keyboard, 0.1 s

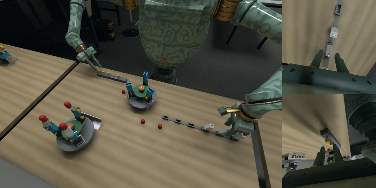R -291 547 655, 58 71 -40, 57 0 82, 25. L 368 541 230, 0 100 0, 34 0 94, 40. Base. Camera 615, -1 79 62, 100 2 0

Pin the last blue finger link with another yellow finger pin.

-
